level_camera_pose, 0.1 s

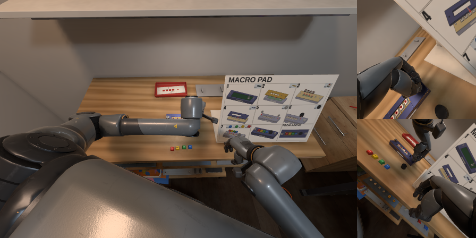R 212 541 188, 1 100 -5, -16 5 99, 31, tips 17 23 123, 26 71 125, 6 71 125, -13 40 67. L 94 554 383, -1 100 0, -34 0 -94, 2, tips 17 -37 123, 24 -55 124, 6 -56 124, -13 -40 63. Head 22 56. Camera 595, 0 83 56, 100 0 0
R553635297501600495484505599031t500500500i500500500m500500500r500500500 L523638346499600500466500406002t500500500i500500500m500500500r500500500 E500500

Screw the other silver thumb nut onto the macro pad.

Rt500501500r500499499 L523639346500600500450500414000t500496499i500503499m500501500r500499498
